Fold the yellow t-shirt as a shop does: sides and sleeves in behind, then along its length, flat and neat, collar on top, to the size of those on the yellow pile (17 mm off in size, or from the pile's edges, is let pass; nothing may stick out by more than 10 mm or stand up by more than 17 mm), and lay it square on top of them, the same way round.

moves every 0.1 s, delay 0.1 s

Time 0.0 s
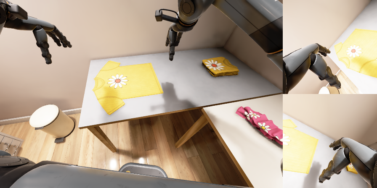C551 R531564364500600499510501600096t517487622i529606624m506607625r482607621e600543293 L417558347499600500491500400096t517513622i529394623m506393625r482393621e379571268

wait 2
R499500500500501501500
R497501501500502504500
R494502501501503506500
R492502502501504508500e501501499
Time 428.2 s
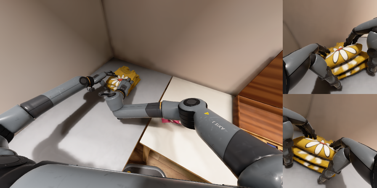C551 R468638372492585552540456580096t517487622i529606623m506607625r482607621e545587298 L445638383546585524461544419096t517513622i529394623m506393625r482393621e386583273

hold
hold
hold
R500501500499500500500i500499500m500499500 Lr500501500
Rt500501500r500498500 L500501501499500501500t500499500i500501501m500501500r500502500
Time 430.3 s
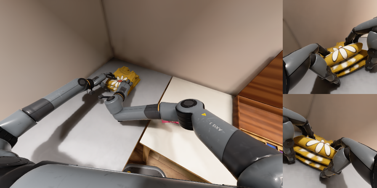C551 R468640371494583555539451578086t517497624i528599624m506599625r483597621e544588297 L445640382548583528462549422083t517502625i528405627m506399624r483402621e386587270

Rt500508501i500495501m500497500r500496500 Lr500501500
Rt500514501i499492501m500496500r500496500
Rt500514501i499491501m500495500 Lt500499500i500497499r500503500
R500500500t500495499i500500499m500499500r500503500 Lt500493501i500501501m500504500r500505500
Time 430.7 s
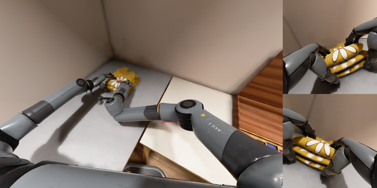C551 R467640370494582557539449577076t517503625i528595625m506596624r483593621e543588297 L445640382549582530462551423084t517503624i528403625m506402624r483403621e387589268

Rt500492499i500501500 Lt500499500i500502500m500501500r500503500
Rt500490498 Lt500496501i500506501m500502501r500504500
Rt500496499 Lt500492500i500507500m500503500
Lt500504499i500499500m500501500r500498500
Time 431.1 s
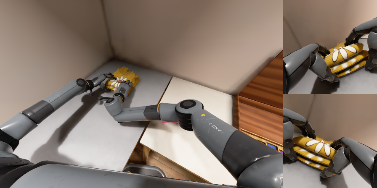C551 R467640370494582557539449577083t517497623i528597625m506596624r483596621e543588297 L445640382549582530462551423078t517499625i528406625m506403625r483406621e387589268

Ri500499500 Lr500497500
Rt500501500 Lt500508498m500499500r500496500
Lt500503499
hold
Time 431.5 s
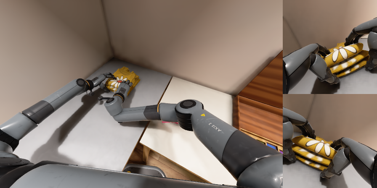C551 R468640370494582557539449577083t517497623i528597625m506596624r483596621e543588297 L445640382549582530462551423083t517503623i528404625m506403624r483403621e387589268

Rt500498500i500501500m500501500r500502500 Lt500501500i500497499m500499500r500497500
R499496499t500497500i500502500m500503500r500503500 L499496499t500502500m500498500
R499492498t500499500i500501500m500502500r500501500 L499492498r500499500
R499489498t500497500i500503500m500504500r500503500 L499489498t500503500i500497500m500496500r500498500e493488501
R499488498t500499500i500501500m500501500r500502500 L500488498t500501500i500499500m500499500r500501500
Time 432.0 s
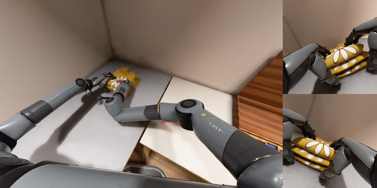C551 R467638370494582557539449577087t517495623i528599625m506599625r483598621e544588297 L444638381549582530462551423088t517505623i528401624m506401624r483400621e386587267

R499487499t500497500i500502500m500503500r500504500 L500486498t500502500i500498500m500498500r500498500
R500486499499500500500r500502500 L501486499r500499500
R500485500497500501500 L500485500497501501500
R500484501495500502500m500499500 L501483501495501503500
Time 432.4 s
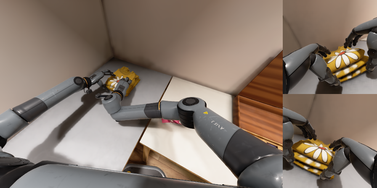C551 R467632369494582557539450577093t517492623i529601625m506602625r483601621e545586298 L444633381549582530462551423092t516508623i529399624m506399625r483399621e383582268

R501483502492500504500m500499500e509490506 L501482502492500504500
R502482502489500506500t500501500i500499500r500499500 L502482502489500505500t500499500i500501500m500501500r500501500
R501483502488500506500 L501483502487500506500
R502486503488500506500t500502500i500498500m500499500r500498500 L502486502488500507500t500498500i500502500m500502500r500502500
